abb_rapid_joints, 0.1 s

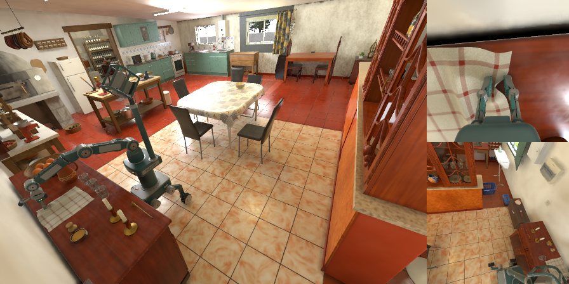R joints 6 62 45 1 63 -6, 745 -67 14, 18 0 -98, 1 -100 0, 20. Base. Camera 614 1484 1000, -64 -53 -56, -58 81 -10
MoveAbsJ [5.6,61.8,44.7,1.1,63.3,-6.3], vmax, fine, tool0;
g_MoveTo 20.4;
Set_base [0.0,0.0,0.0];

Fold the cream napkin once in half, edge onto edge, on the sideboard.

MoveAbsJ [5.3,61.7,45.1,1.0,63.0,-6.0], vmax, fine, tool0;
g_MoveTo 18.3;
